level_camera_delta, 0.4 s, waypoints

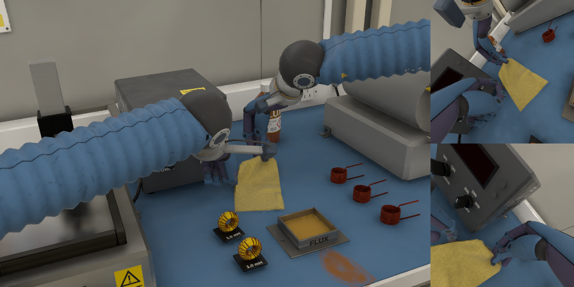R 78 422 830, 0 100 0, -56 0 83, 0, tips 14 34 144, 23 46 143, 6 44 143, -10 42 137. L -8 441 682, 1 100 4, -7 4 -100, 0, tips 35 -90 107, 30 -118 142, 6 -31 68, -9 -29 62. Camera 463, -2 43 90, 100 5 0

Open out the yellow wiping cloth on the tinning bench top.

R496521504500510500500t501514499i498492496m500493497r500501500 L500500500t500500500i500501500m500501500r500500500
